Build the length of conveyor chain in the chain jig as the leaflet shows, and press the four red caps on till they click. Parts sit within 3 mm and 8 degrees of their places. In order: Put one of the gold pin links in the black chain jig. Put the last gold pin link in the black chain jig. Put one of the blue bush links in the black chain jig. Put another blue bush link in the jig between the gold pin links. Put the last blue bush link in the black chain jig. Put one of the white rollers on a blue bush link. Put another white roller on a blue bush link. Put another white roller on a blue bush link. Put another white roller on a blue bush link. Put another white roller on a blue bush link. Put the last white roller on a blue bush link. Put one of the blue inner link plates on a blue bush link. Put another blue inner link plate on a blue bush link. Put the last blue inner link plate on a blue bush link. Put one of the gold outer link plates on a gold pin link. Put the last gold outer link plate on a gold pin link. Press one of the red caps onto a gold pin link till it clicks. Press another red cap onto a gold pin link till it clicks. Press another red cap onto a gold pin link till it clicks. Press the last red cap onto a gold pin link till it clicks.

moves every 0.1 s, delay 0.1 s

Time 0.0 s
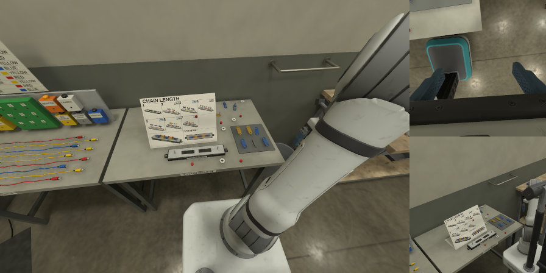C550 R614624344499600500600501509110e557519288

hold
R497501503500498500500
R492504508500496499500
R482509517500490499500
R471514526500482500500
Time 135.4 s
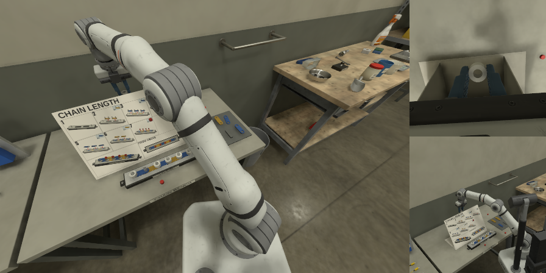C550 R413589385493599514589500546027e484544315

hold
Re500506500
hold
hold
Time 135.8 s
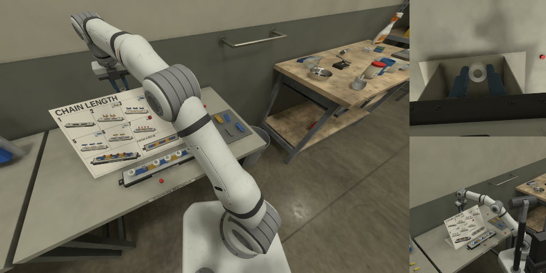C550 R413587385493599514589500546027e484544315

R500500500
hold
hold
R501493499
R501484498
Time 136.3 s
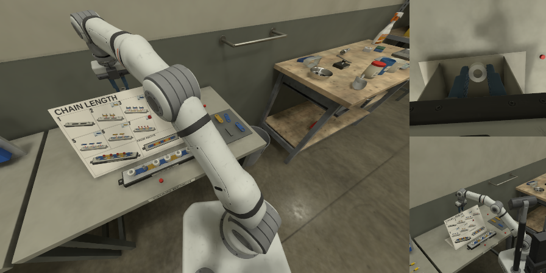C550 R413585385493599514589500546027e484544315

R503471494
R506465488
R511466479
R515474471
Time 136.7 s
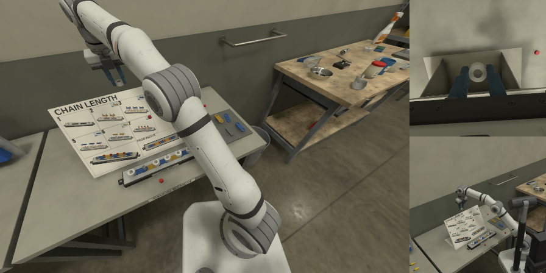C550 R416572379493599514589500546027e485542313

R519486465
R521497462500499500500
R523510463
R522522466
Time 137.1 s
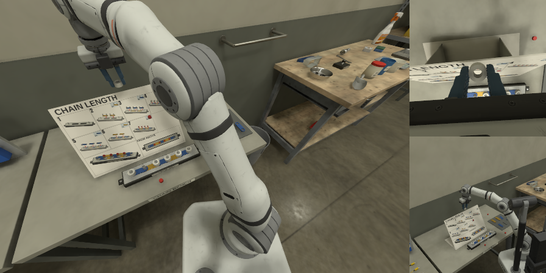C550 R425573364492599514588500547027e498528299

R522536469499499499500
R521545470
R520547466
R517544460
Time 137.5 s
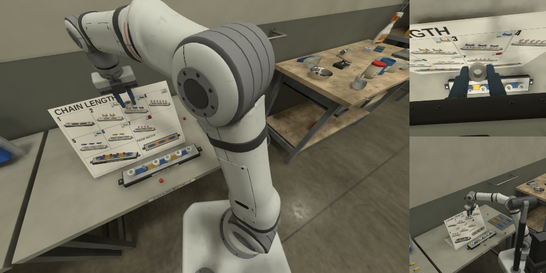C550 R433591351493599514588500547027e509521288

R513540453500501500500
R510536449
R507534450
R505533454
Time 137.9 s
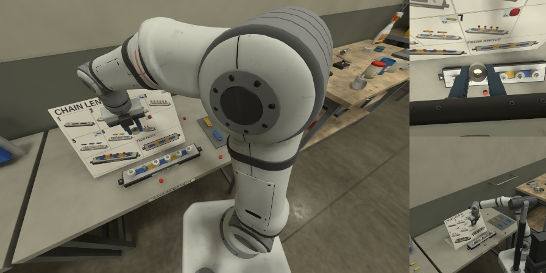C550 R437604334493599514589499546027e516518280

R504537462499501500500
R503540470
R502539481
R501535489
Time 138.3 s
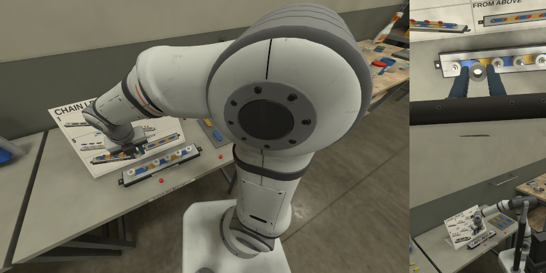C550 R438620321493599514589499546027e515518277

R500526495
R500517498
R500507500
hold
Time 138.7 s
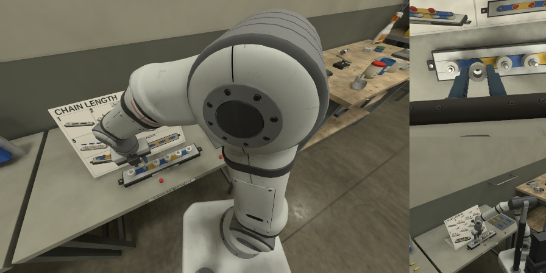C550 R438628319493599514589500546027e512519279

hold
hold
R500500500
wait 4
R500501499
R500502498
R500504499
R500505500
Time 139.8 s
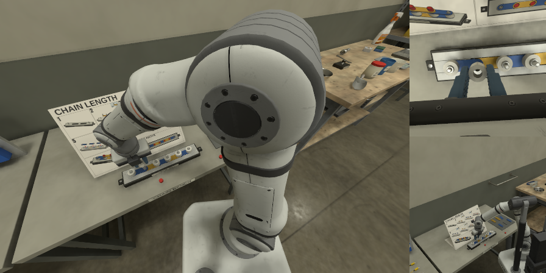C550 R438628319493599514589500546027e512519279

R500506500
R500506500
R500506500
R500506500
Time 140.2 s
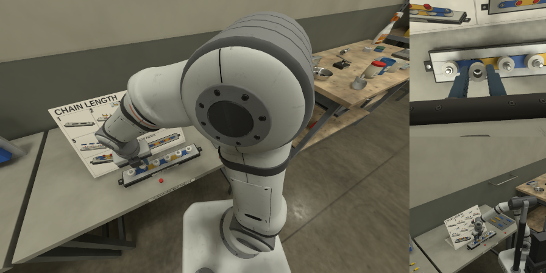C550 R438631319493599514589500546027e510519279

R500505500
R500505500
R500506500
R500507500
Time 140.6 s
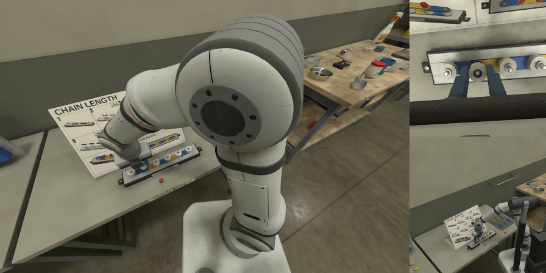C550 R438633319493599514589500546027e509520280

R500506500
R500506500
R500506500
R500506500
